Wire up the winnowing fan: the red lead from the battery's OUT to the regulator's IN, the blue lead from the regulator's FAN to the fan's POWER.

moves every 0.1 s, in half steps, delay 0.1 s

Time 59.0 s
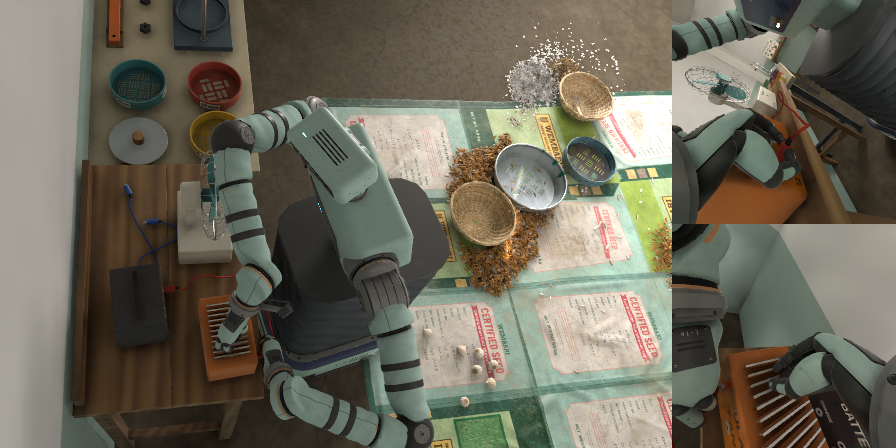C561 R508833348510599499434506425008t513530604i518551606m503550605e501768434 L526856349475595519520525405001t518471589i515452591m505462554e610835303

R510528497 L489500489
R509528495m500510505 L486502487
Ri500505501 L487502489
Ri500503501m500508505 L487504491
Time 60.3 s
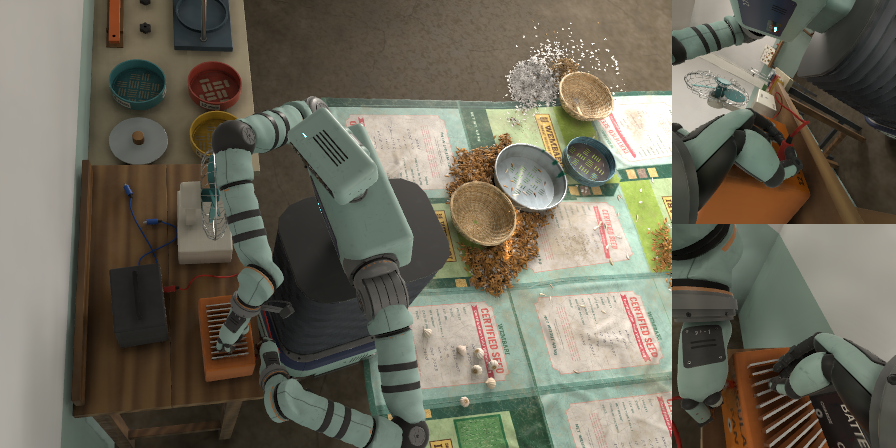C561 R509833348510600499434506425007t513529604i518550606m504549605e501768434 L525856348474594522511525404001t519470589i515451591m506462553e607835302

Ri500499500 L503500495499514504500
R503526503m499508505 L503500497501508502500
hold
hold
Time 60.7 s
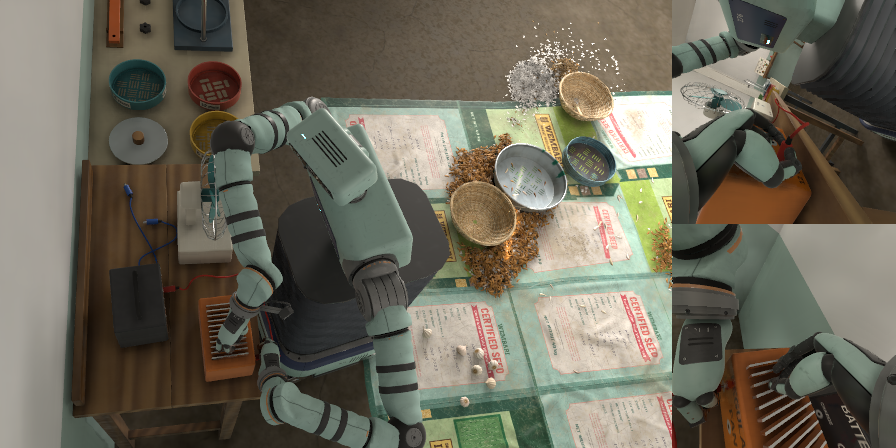C561 R508833347510600499434506425006t513529604i518549605m504548605e501767434 L525856348474594523503525403001t518470589i515451591m506462553e606835302

Rm499509505 Lt499482489i504519487
Rm499510505 Lt500480487i505521485
Ri499501500
hold
Rm499510505 Lt499483490i504518488m500500499
Rm499510506 L503502495t499487493i503514491m500499498
Ri500501500m499511506 L504504493t498491495i502511494
L502502491m500499500
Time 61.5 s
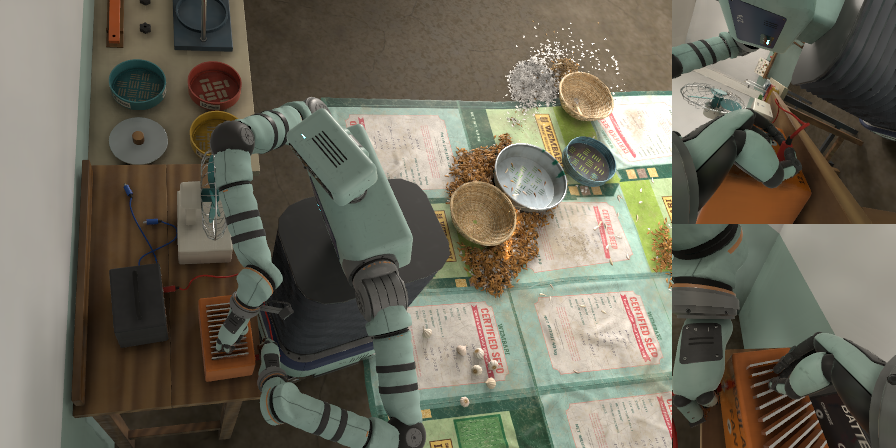C561 R508833347510600499434506425007t513529604i517549605m504549605e501767434 L525857347474594523503525403002t518471590i515451592m506462551e607835302

L500502492m500500501
R505526503m498511506 L498502494t500488494i502513492
R509526504 L495502495t501486493i503515491m500501501
R511526503 L492502492t501484491i503517489
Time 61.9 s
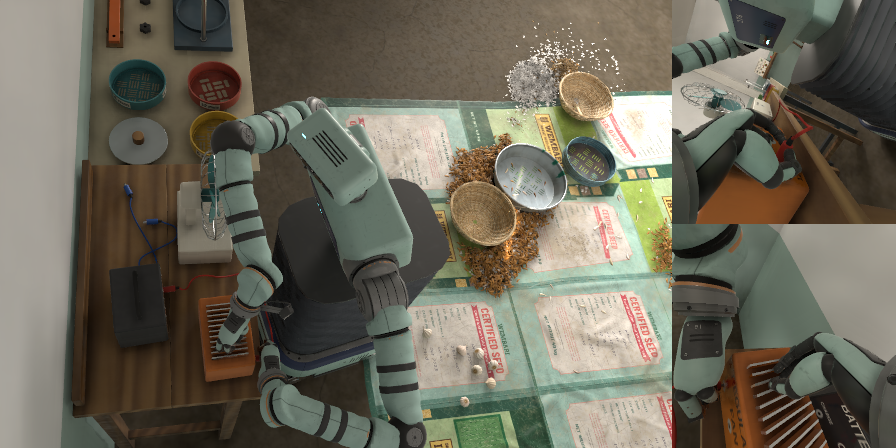C561 R509833348510600499434505425007t513529604i517550605m503550605e501767434 L525857347474594523503525403002t518471589i516451592m505461552e606835302

R513528503 L489502491t501482490i504518488
R513530501 L487502491t501480488i505520486
R513532501m500506505 L487504491t499480487i505521484
Rm500505505 L490502493
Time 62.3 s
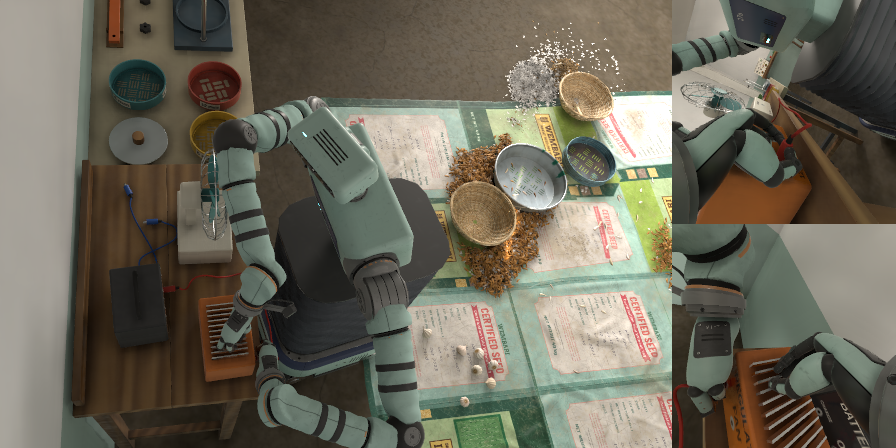C561 R510833348509600499434505425009t513529604i517550605m502554606e502767434 L524857347474594523503524403001t519470589i515451592m506462552e605835302

Rm500504505
Rm501502504 L491502490
hold
Rm501504505
